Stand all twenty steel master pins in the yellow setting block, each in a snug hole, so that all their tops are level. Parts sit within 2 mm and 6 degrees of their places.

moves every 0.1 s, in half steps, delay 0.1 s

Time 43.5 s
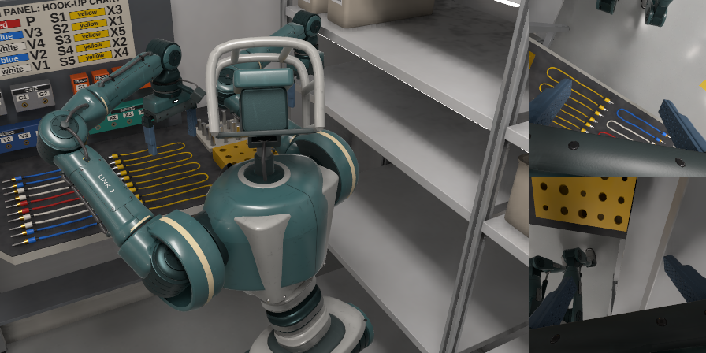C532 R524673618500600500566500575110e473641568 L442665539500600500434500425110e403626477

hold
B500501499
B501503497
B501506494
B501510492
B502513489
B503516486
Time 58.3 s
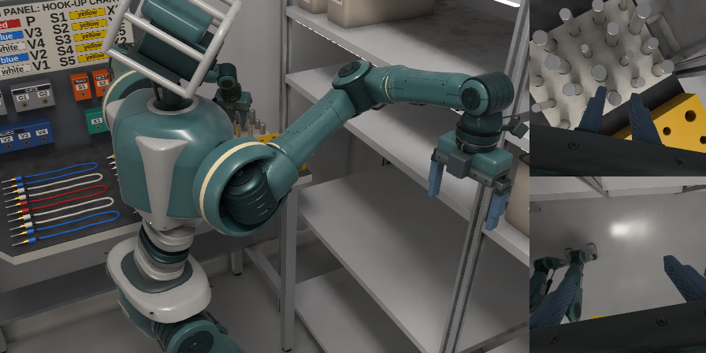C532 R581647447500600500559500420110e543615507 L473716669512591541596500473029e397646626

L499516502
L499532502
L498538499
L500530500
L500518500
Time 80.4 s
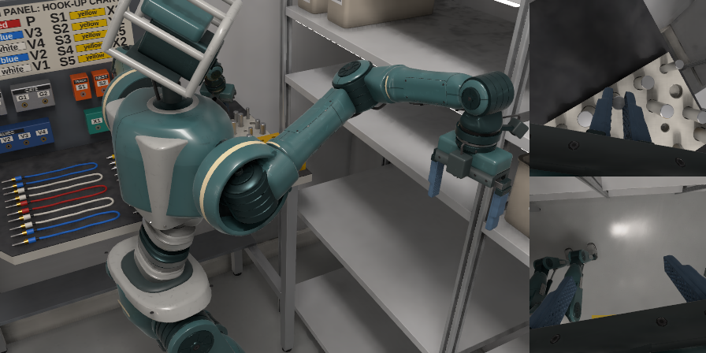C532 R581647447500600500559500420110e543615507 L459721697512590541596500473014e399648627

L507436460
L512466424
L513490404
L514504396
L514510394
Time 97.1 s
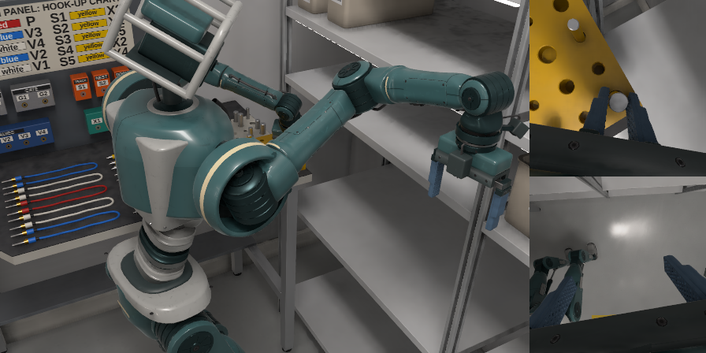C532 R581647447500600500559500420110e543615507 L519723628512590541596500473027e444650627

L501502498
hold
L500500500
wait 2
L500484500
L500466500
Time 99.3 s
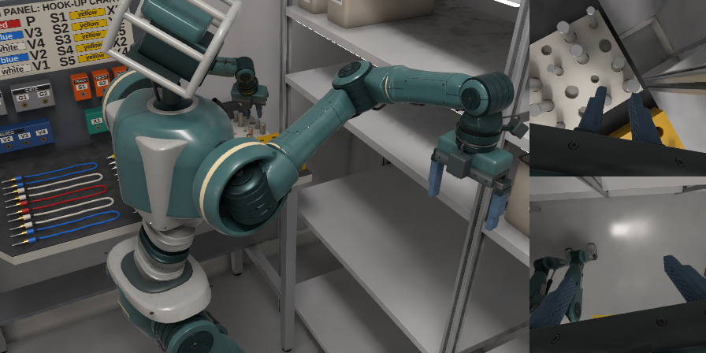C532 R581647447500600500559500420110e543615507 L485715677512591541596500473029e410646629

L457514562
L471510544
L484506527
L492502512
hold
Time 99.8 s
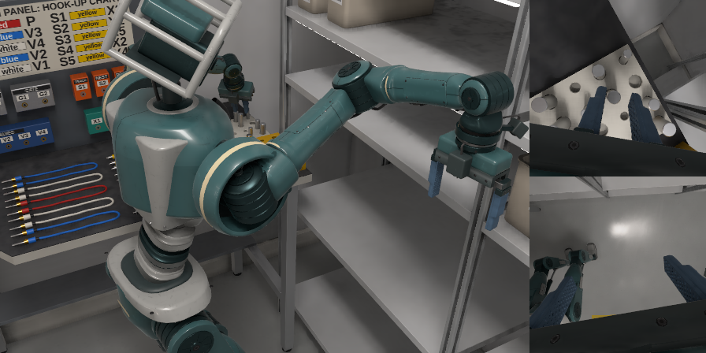C532 R581647447500600500559500420110e543615507 L475718692512590541596500473029e408648629

hold
hold
L502518499
L502534499
L502536499
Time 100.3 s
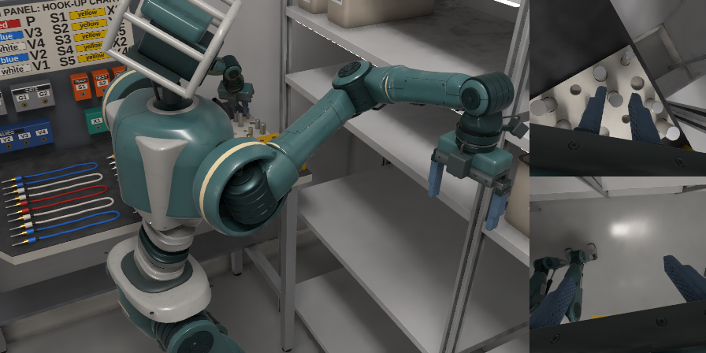C532 R581647447500600500559500420110e543615507 L474720693512590541596500473029e409648629

L500528500
L500516500
hold
L500500500
L500498500500500500471
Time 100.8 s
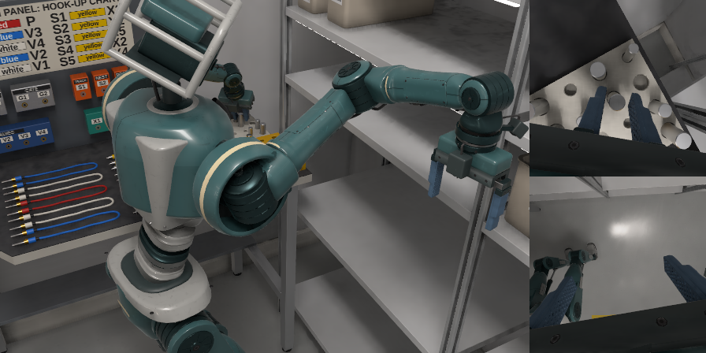C532 R581647447500600500559500420110e543615507 L475725693512590541596500473029e410650629

L500500500
hold
hold
hold
hold
L500486500
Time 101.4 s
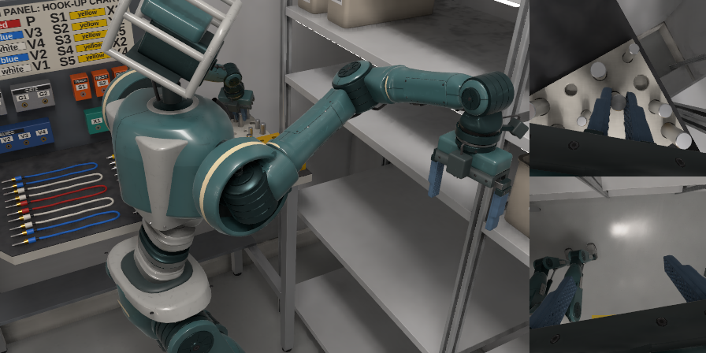C532 R581647447500600500559500420110e543615507 L474725693512590541596500473017e410650629

L500468500
L501440498
L503422490
L516434465e485476500
L531462436e495482496
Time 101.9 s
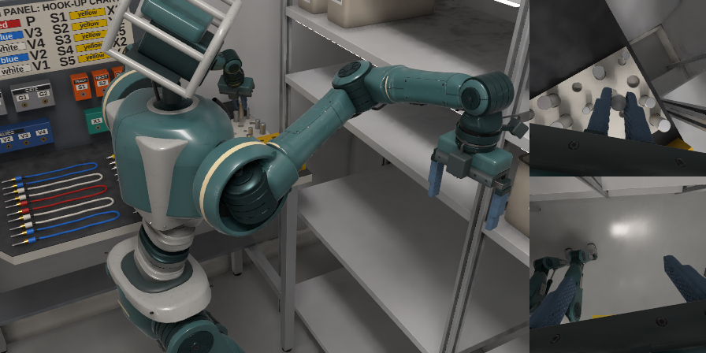C532 R581647447500600500559500420110e543615507 L475712691512590541596500473017e407647629

L540488418e502492499
L545504411e510494501
L546510407
L544510407
L544510407
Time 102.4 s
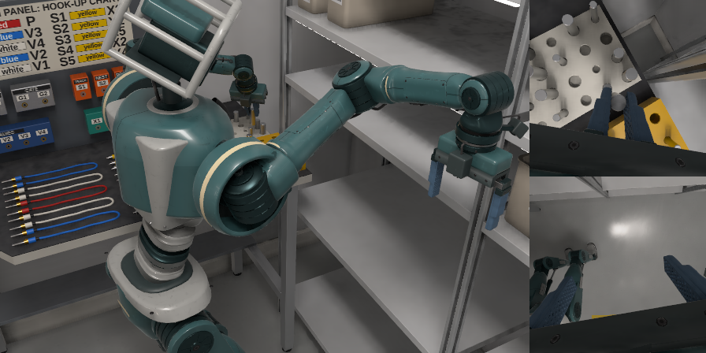C532 R581647447500600500559500420110e543615507 L487710668512590541596500473017e408644629

L545510409
L545510409
L543512410
L536510419
L530506432e544498500
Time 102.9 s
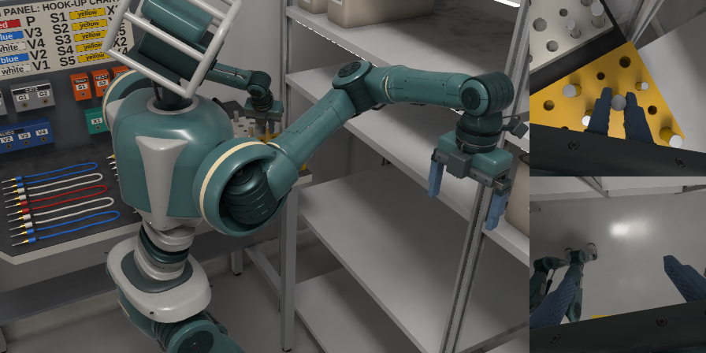C532 R581647447500600500559500420110e543615507 L499713643512590541596500473017e419645630

L522504452e534496499
L515504471e521498500
L506502485
hold
hold
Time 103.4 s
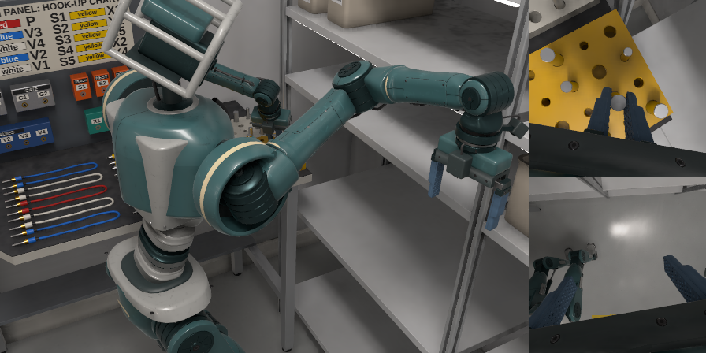C532 R581647447500600500559500420110e543615507 L503714633512590541596500473017e427645630

hold
L499504502
L499508502
L500508500
L500508500
L500510500
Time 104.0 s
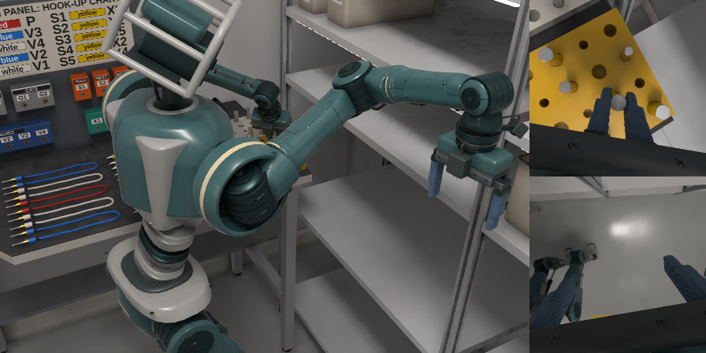C532 R581647447500600500559500420110e543615507 L503716633512590541596500473017e427646630

L500512500
L500518500
L500524500
L500524500
L501520498500500500515
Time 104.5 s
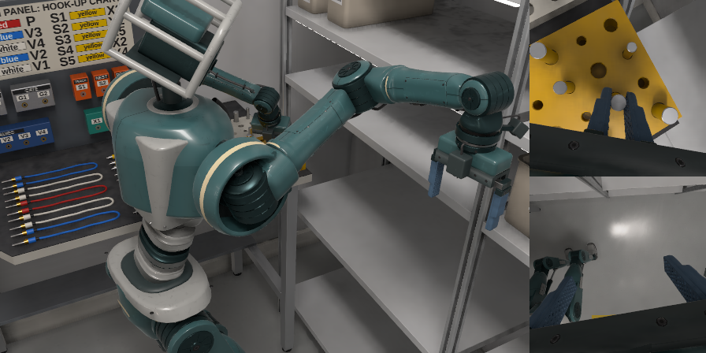C532 R581647447500600500559500420110e543615507 L503721634512590541596500473017e428648630

L501512498500500500512
L500504500
hold
hold
hold
L500486500
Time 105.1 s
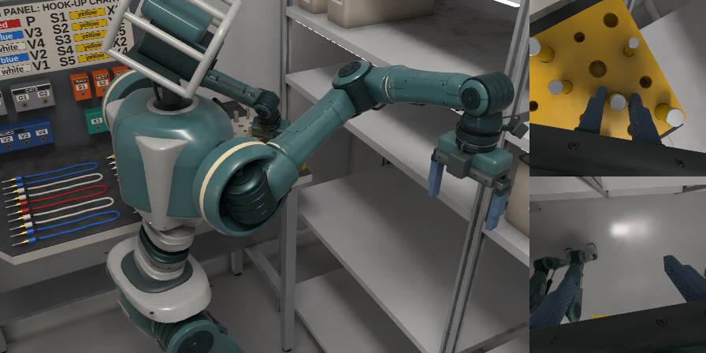C532 R581647447500600500559500420110e543615507 L503723633512590541596500473029e428649630

L499466502
L495442503
L485428508500500500494
L456448529
L428480548
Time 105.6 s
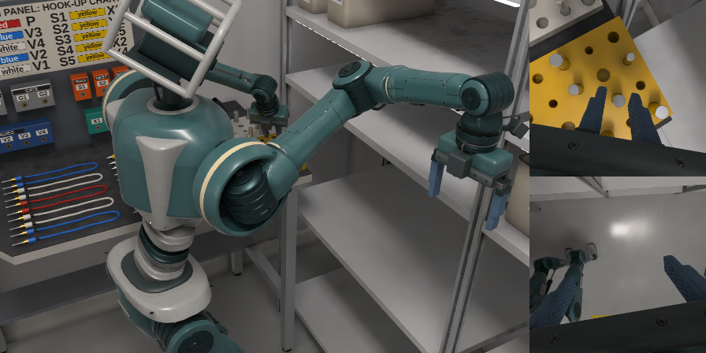C532 R581647447500600500559500420110e543615507 L501710635512590541596500473024e424645630

L416502553
L416510553
L416514553
L416514553
L416514553
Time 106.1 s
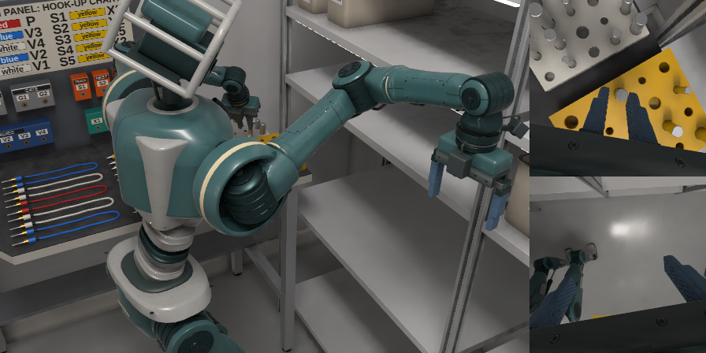C532 R581647447500600500559500420110e543615507 L478711649512590541596500473023e400645627

L416512553
L418510553
L420512552
L430512548
L443512540
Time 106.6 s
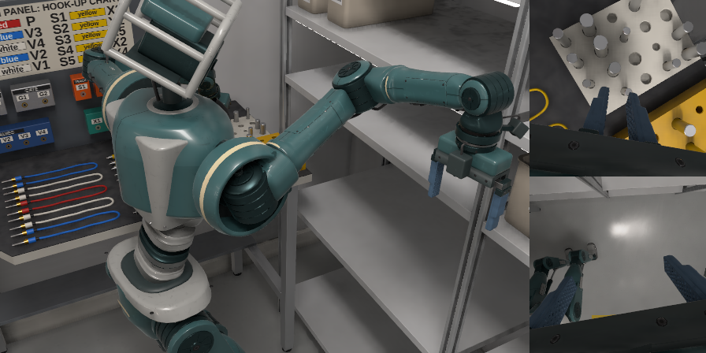C532 R581647447500600500559500420110e543615507 L455715663512590541596500473023e381647619

L462516524
L480518513
L493510504
hold
hold
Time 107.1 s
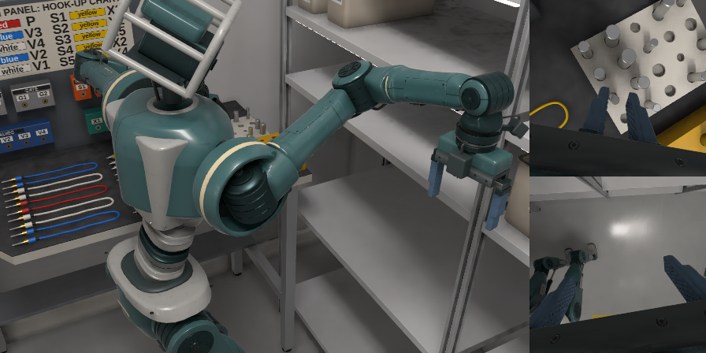C532 R581647447500600500559500420110e543615507 L448718668512590541596500473023e376647616

hold
L500518500
L498534499
L498538499
L500530500
L501518498
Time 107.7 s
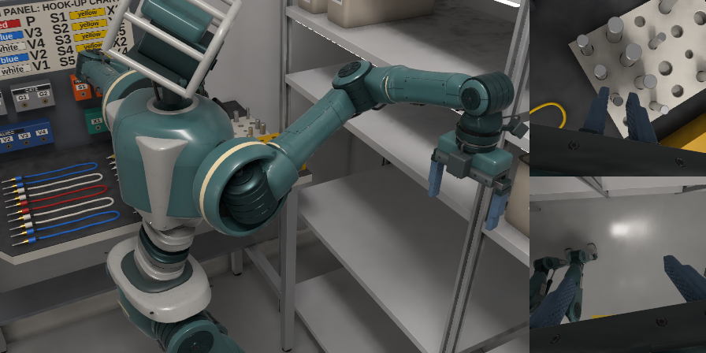C532 R581647447500600500559500420110e543615507 L448724668512590541596500473023e377647617

hold
hold
L500500500500500500477
hold
hold
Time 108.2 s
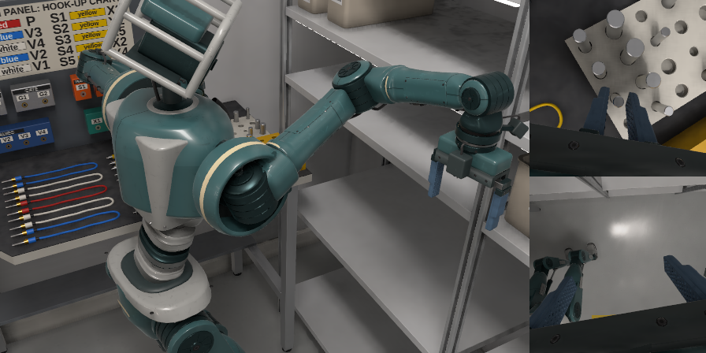C532 R581647447500600500559500420110e543615507 L448726668512590541596500473018e378647617

hold
hold
hold
L499482502
L499462502
L500434500
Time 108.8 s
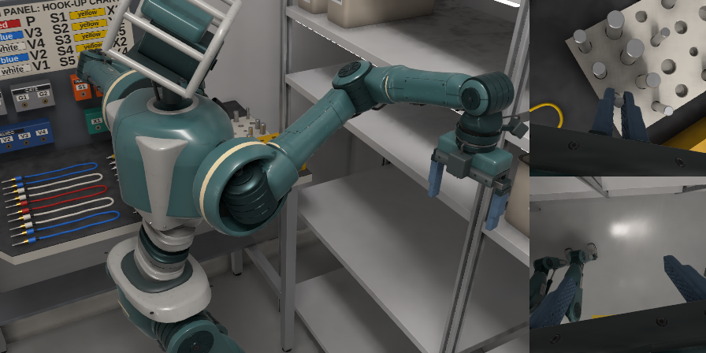C532 R581647447500600500559500420110e543615507 L448724668512590541596500473011e378647617

L506416495
L525436470
L548470441
L563498427
L568514422
